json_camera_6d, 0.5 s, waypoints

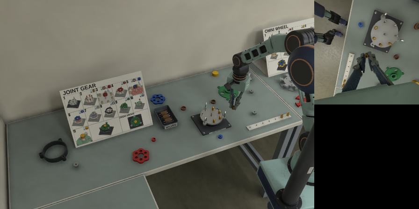R 393 2 1601, 3 74 67, -82 -37 44, 11. Base. Camera 1224, -2 -74 -67
{"arm": {"position": [0.393, 0.002, 1.601], "rotation": [-0.571, 0.566, -0.595, -0.821, -0.368, 0.437], "gripper": 0.011}, "base": [0.000, 0.000, 0.000]}

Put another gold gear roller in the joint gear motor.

{"arm": {"position": [0.268, 0.014, 1.592], "rotation": [-0.597, 0.556, -0.578, -0.802, -0.389, 0.453], "gripper": 0.000}, "base": [0.000, 0.000, 0.000]}
